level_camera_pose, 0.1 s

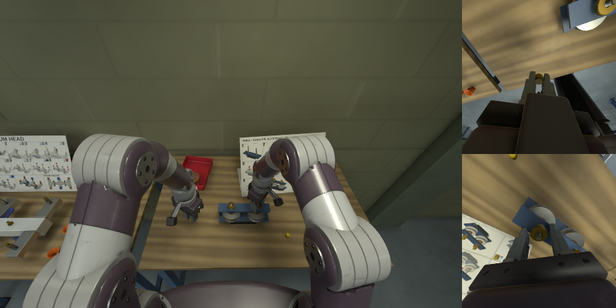R 111 707 429, 0 100 1, -68 0 -73, 43. L -145 660 348, 0 100 1, 87 0 -49, 16. Base. Camera 835, 0 70 72, 100 0 0
R528677357500600501432500427043 L464665337500600501587500451016 B500500500

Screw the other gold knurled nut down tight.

R528677357500600500475500403043 L464665337500600501587500451001
